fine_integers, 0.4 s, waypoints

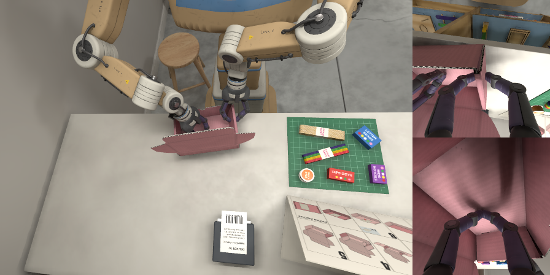R 380 -118 818, 11 33 -94, -95 30 0, 0, tips 0 -3 144, 0 6 145. L 325 -12 841, 39 -7 -92, -13 98 -13, 12, tips 0 14 145, 0 -16 146. Base. Camera 659 20 1573, -33 -16 -93, -8 99 -15
37996,-11834,81808,-16792,22887,2976,0,0,-275,14443,0,643,14550,32458,-1233,84091,-2194,27305,-1469,1246,0,1352,14465,0,-1554,14563,0,0,0

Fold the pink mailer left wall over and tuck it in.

37878,-11873,81270,-16841,22980,2930,0,0,2564,12481,0,-3538,11330,32440,-1214,84216,-2164,27461,-1525,0,0,-46,13813,0,1054,13267,23,21,-3
